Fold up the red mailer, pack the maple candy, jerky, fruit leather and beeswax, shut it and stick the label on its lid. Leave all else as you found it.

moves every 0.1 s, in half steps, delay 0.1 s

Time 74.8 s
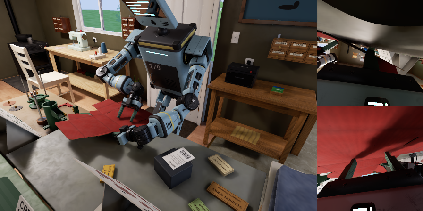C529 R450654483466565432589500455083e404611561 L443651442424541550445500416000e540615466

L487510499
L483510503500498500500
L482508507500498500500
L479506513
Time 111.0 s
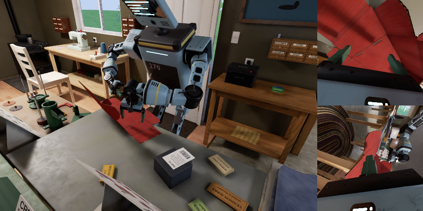C529 R434649554556530423551414504000e404589660 L464647473496599516403492521110e543601457

R512510523472490523500 L484500512495520502500
R512518516474492523500 L485506513496520500500
R511522509472494525500 L485504513494520499500
R509524504472498525500 L485504515494520499500
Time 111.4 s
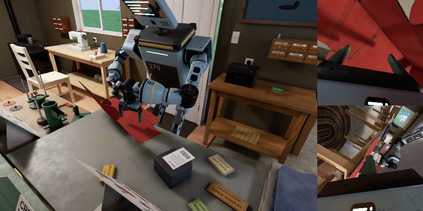C529 R436652559557524422565428525000e418599667 L461648476498599512407494536110e538600458

R507524503472498523500 L487504514496520500500
R507522503472498523500 L485504513495520502500
R508524501472498525500 L486506511493518501500
R508524501472498525500e543540493 L487504514494518499500
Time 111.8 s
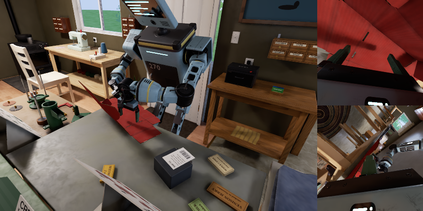C529 R438657560555517418575448540000e430610668 L458649479499600508414495550110e534600460

R511524500472498525500 L485502515496520500500
R516520489472500525500 L485504513496520500500
R527514473473500525500 L485504513496520500500
R541508453477502527500 L485504513494520499500
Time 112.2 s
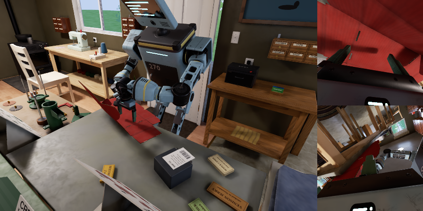C529 R441662559553508416583474550000e441619665 L455649482500600504422498563110e529599461

R551502440480502526500e532538473 L484504512493518501500
R554498434485502519500 L485510513495516502500
R550498437491502511500 L489514510497514501500
R538496454 L496518505
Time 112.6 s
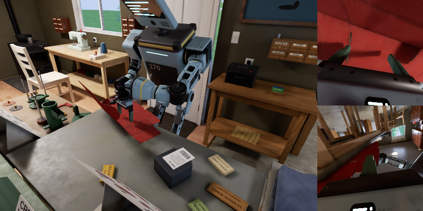C529 R451663547551504414586497551000e448628659 L452651485500600500432500573110e525599463

R524498471 L499516502
R510498487 L500510500
hold
R499500502
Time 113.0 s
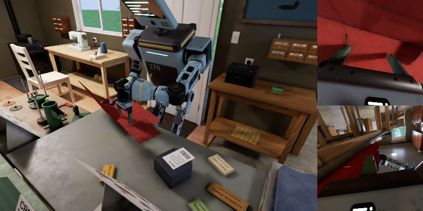C529 R457662539551504414586500551000e450632655 L451654485500600499434501575110e525600464

L502500501
hold
L500500500
hold
R501498503 L499498502
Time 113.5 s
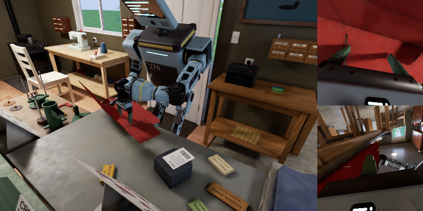C529 R457662540551504414586499551000e450631655 L451654485500600499434501575110e525600464

R503498503
hold
hold
hold
L500504500
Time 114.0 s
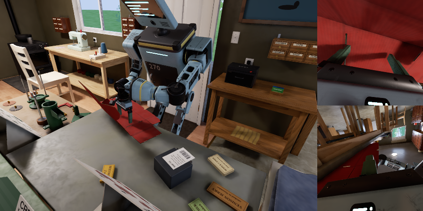C529 R457662540551504414586499551000e450631656 L451654486500600499434501575110e525600464

L502510501500502500500
L502512501e501498498
L501508498
hold
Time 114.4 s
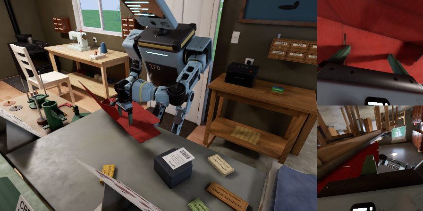C529 R457662540551504414586499551000e450631656 L451656486500600499435501576110e525600464

L500502500
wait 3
L500506500
L500512500
L500518500
L500524500
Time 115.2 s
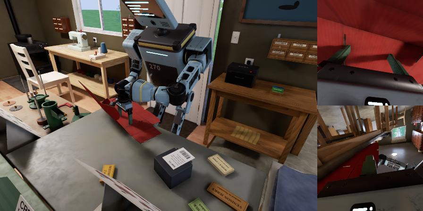C529 R457662540551504414586499551000e450631656 L451656485500600499435500576109e525600464

R498500499 L500526500
L500528500
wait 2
R499488497e489492506 L500530500
R502476496
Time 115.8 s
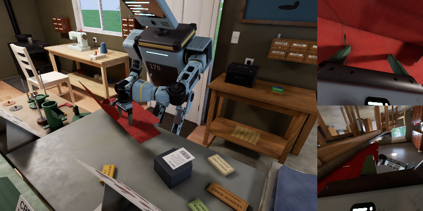C529 R457662540551504414586499551000e450631656 L451656485500600499435500576109e525600464

R501478498504500502500
R499482497505502502500
R497482497505502502500
R499482497505502502500
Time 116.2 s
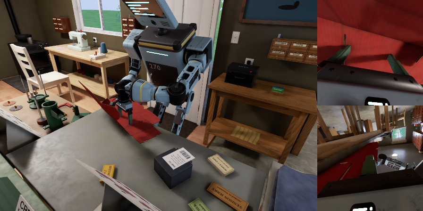C529 R458657540550507414586499550000e447628658 L451656485500600499435500576109e525600464

R500478496505502504500
R500472496506500505500
R498470495507500503500
R495468491505502502500 L500532500
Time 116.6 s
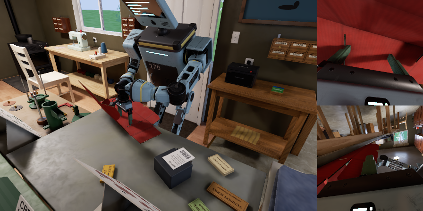C529 R458653540548513413587499549000e442625660 L451656485500600499435500576109e525600464

R492468488505502504500 L500530500
R490470487506502505500
R494480489
hold
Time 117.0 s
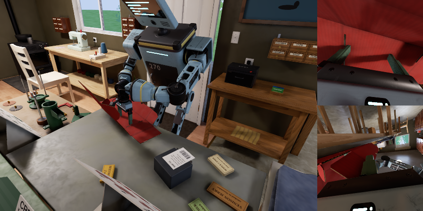C529 R456648539546520414588499547000e433620661 L451656485500600499435500576109e525600464

hold
R490488489504500502500
R483480484507502503500e442478487
R480478482506502505500
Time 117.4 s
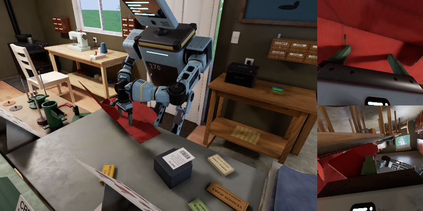C529 R456646538546522414588499547000e429619660 L451656485499600499435500576109e525600464

R478480481506502505500
R475482478509502504500
R473486477509502504500
R473488477507502503500
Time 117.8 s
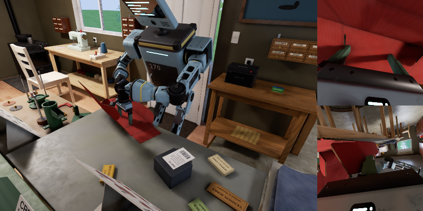C529 R451642534544529415589499546000e418614656 L451656485499600499435500576109e525600464

R475494478507502503500
R475498478507502503500
R477502479508500506500
R476504480508500506500
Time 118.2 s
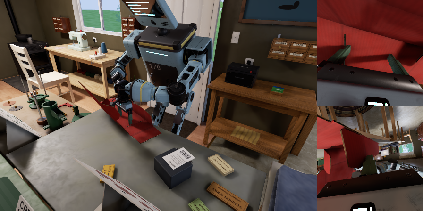C529 R447640530542536417589499545000e415616652 L451656485499600499434500576109e525600464

R478506481507502503500
R480508482507502503500
R483508484507500503500
R488506488
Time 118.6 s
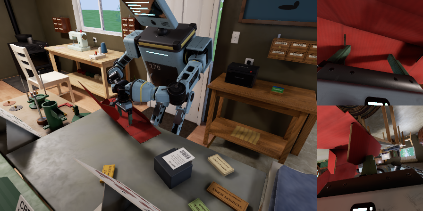C529 R443641527541543419589499545000e413618648 L451656485499600499434500575109e525600464

hold
hold
hold
R494504495
R493506492502502501500
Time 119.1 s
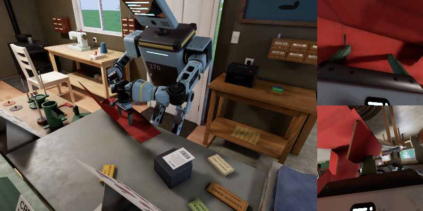C529 R442641526541545420589499545000e412619646 L451656485499600499434500575109e525600464

R489508491503502503500
R489510491503500503500
R489510491504500502500
R489510491
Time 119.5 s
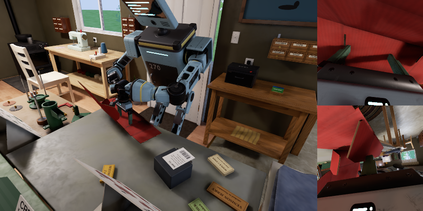C529 R441642525540547421589500545000e412620645 L451656485499600499434500575109e525600464

R491510491
hold
hold
R495504496
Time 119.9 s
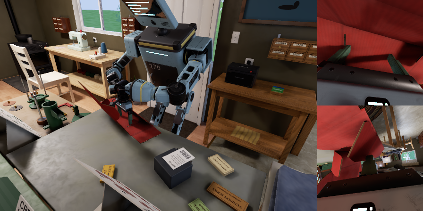C529 R440643524540548422589499545000e411620644 L451656485499600499434500575109e525600464

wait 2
R505498504495500498500
R516492514491500496500
R529490524488500492500
R534494533484500491500
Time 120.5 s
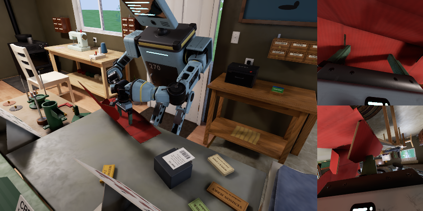C529 R442641526540543419589500545000e412619646 L451656485499600499434500575109e525600464

R531506538490498493500
R523514541498498499500
R515520544505496502500
R509526548511494505500e492458527
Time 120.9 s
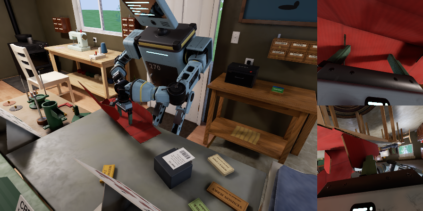C529 R449642535542537417589500546000e414612655 L451656485499600499434500575109e525600464

R497530545513494506500
R488530543513494506500
R477528538515492507500
R472526533515492507500
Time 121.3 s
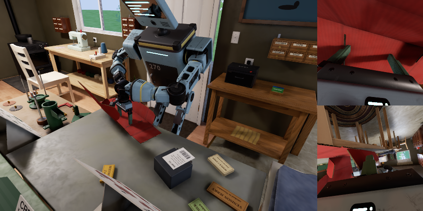C529 R448648545544546423587500550000e410602660 L451656485499600499434500575109e525600464

R475516522510494507500
R483508510506496505500
R490504502504496502500
hold
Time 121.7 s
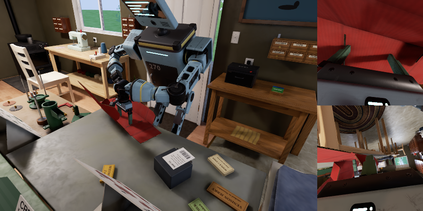C529 R444650550545553429584500554000e404592659 L451656485499600499434500575109e525600464

hold
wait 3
R495502498
hold
hold
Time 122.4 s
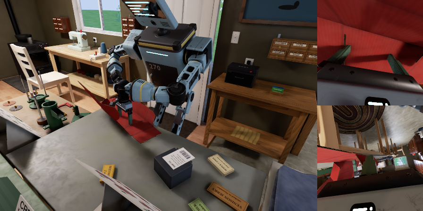C529 R443650550546553429584500554000e404592659 L451656485499600499434500575109e525600464

R499502497
hold
R495502496
R484498486
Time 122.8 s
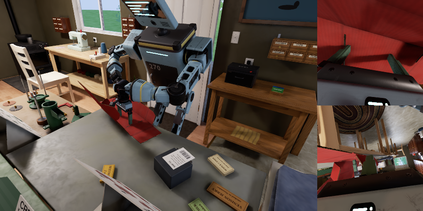C529 R443651549546553429584500554000e404592658 L451656485499600499434500575109e525600464

R472496474
R466492469
R463490470502498501500
R467494472
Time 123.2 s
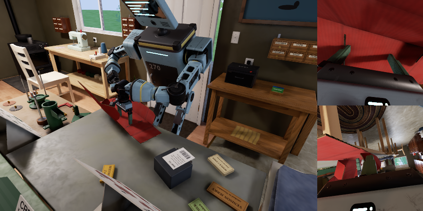C529 R437649544546554429584500554000e403595656 L451656485499600499434500575109e525600464

R475498472502498501500
R483498470502496501500
R486494467
R491492467502498501500
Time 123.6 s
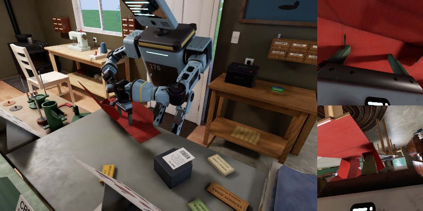C529 R433648538548555431582500557000e402600652 L451656485499600499434500575109e525600464

R495492467502498501500
R500494465502498501500
R505496465502496501500
R508494467
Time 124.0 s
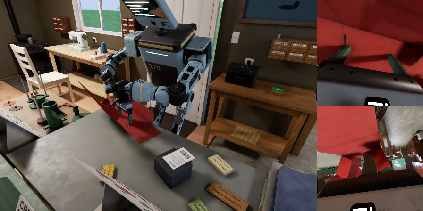C529 R433646531549556433581500558000e401607646 L451656485499600499434500575109e525600464

R514494469500498500500
R517496472500498500500
R518498480502496501500
R519498482
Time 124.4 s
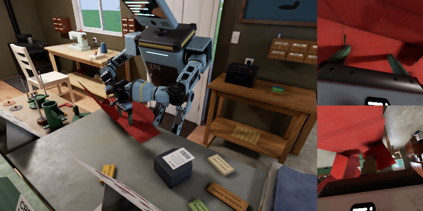C529 R436645525550557434580499560000e401613639 L451656485499600499434500575109e525600464

R519498482502498501500
R520498485
R518500488500498500500
R510502493
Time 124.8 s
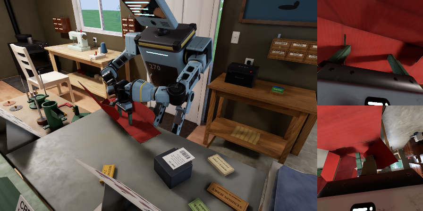C529 R441644522551558436579499562000e402617634 L451656485499600499434500575109e525600464

hold
hold
R484500511
R466502527498498499500
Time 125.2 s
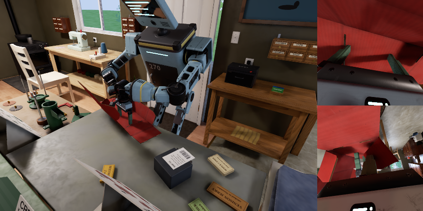C529 R442644522551558436578500562000e402618633 L451656485499600499434500575109e525600464

R453504542
R443504553499498497500
R439504554497498497500
R436504550495498496500
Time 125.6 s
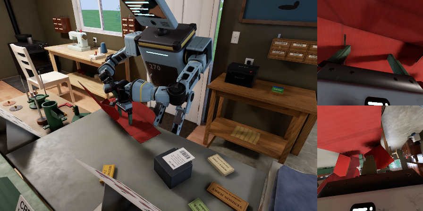C529 R431645533552556436577500563000e399607643 L451656485499600499434500575109e525600464

R433506547495498496500
R432508544494498495500
R434510545493498492500
R435510548493498492500
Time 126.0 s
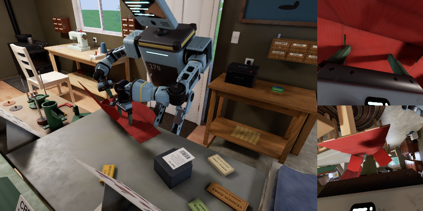C529 R416646543555551434577500564000e400598652 L451656485499600499434500575109e525600464

R435508548494498495500
R438512545494498495500
R448532534493500492500
R462552520491500490500
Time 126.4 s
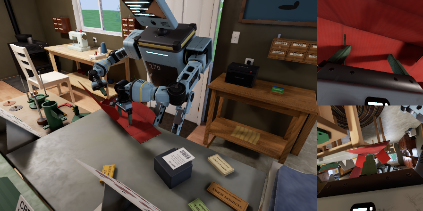C529 R403648554558545432576500565000e405600656 L451656485499600499434500575109e525600464

R477566507490500489500
R492566494489500491500
R515546472492500494500e513544471
R534520454495500496500
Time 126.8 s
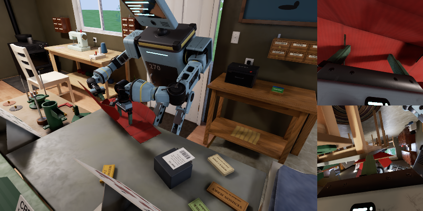C529 R399661555561535429576500565000e410613651 L451656485499600499434500575109e525600464

R535506456497500497500
R525504468499500497500
R512502483
hold
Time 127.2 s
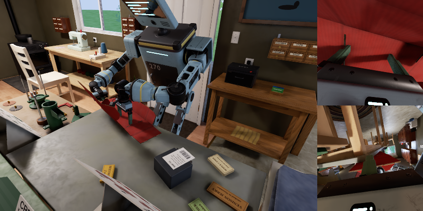C529 R406662547562531428576499565000e412618647 L451656485499600499434500575109e525600464

hold
hold
R498488499
R498474499
R497468497502500501500
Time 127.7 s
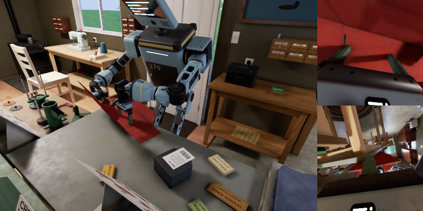C529 R406661547562532428576499565000e411618647 L451656485499600499434500575109e525600464

R497464497505500504500
R498458495506500505500e477458516
R501454494508500506500
R505450489508500506500
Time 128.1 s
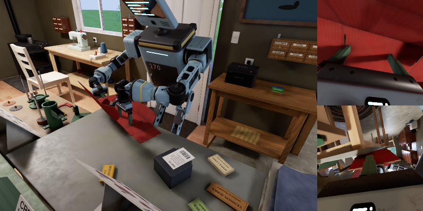C529 R406653546561536429576500565000e408611650 L451656485499600499434500575109e525600464

R508448486508500506500
R513448482507500508500
R517450477509500509500
R519450471510500507500
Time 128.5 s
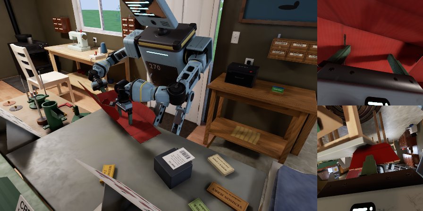C529 R409641544558544432576500565000e403601652 L451656485499600499434500575109e525600464

R523450469510500507500e462448483
R526454466509500509500
R528460462511500509500
R527464459511500509500
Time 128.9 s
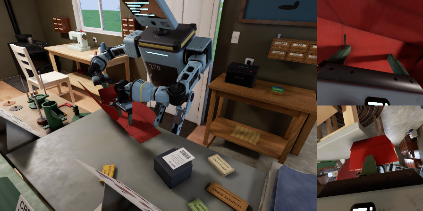C529 R414630538555553435576499565000e395591648 L451656485499600499434500575109e525601464

R528470458509498509500
R530476457509500509500
R532480457510500507500
R534486458510500507500
